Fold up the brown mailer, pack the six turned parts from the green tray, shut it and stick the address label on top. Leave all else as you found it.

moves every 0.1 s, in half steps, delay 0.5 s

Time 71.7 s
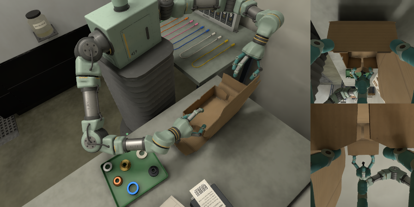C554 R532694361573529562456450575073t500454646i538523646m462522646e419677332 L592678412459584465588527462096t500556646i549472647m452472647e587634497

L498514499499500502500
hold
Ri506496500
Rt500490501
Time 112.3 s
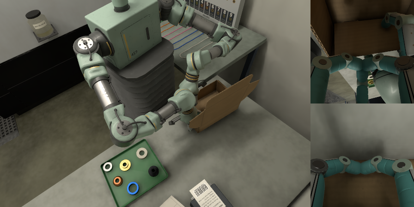C554 R524716366515599508504492600009t500491631i505500631m480513634e458646323 L517697380476591465584501446000t500506632i505498633m495497632e579655450

L498504501
L498510501
L498514501
L500514500
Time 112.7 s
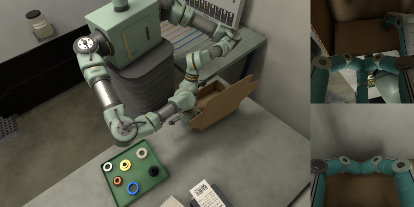C554 R524716366515599508504492600009t500491631i505500631m480513634e458646323 L517697380476591465584501446000t500506632i505497633m495497632e579655450

L501514502
L503514503
Rm516488488 L503514503
Rt500512491i481491484m514489489 L503518503m526515471
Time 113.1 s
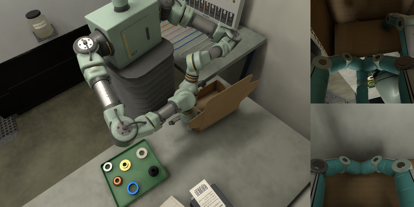C554 R524716366515599508504492600009t500491631i505500631m480513634e458646323 L517698380476591465584501446000t500506632i505497633m495497632e578656450

Rt500510494i484493489m509493493 L503524503502498499500
L503526503t500481483
Rt500507496i487495493m505497495 L503528503
Li475514472
